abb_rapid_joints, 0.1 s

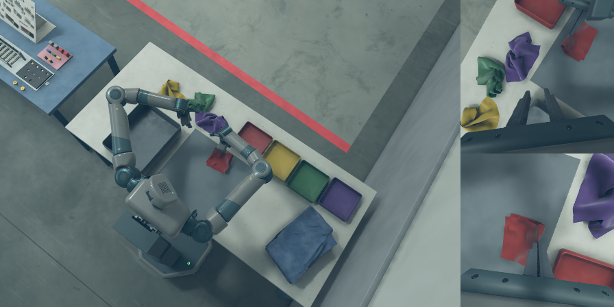R joints 96 14 -110 92 98 -73 -23, 590 -12 866, -5 -2 -100, 99 16 -5, 2. L joints 110 49 -109 115 95 -74 15, 576 241 986, 12 -7 -99, -76 -65 -5, 36. Torso joints 683. Base. Camera -83 -411 2976, 30 16 -94, 58 -82 5
T_ROB_R: MoveAbsJ [96.3,13.9,-110.2,92.4,98.2,-72.6,-23.5], vmax, fine, tool0;
T_ROB_R: g_MoveTo 2.1;
T_ROB_L: MoveAbsJ [110.0,48.9,-109.2,115.1,95.4,-74.2,14.7], vmax, fine, tool0;
T_ROB_L: g_MoveTo 36.0;
Set_torso [682.6];
Set_base [0.0,0.0,0.0];

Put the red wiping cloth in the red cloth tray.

T_ROB_R: MoveAbsJ [96.5,15.2,-110.3,92.3,98.1,-72.1,-18.8], vmax, fine, tool0;
T_ROB_R: g_MoveTo 2.5;
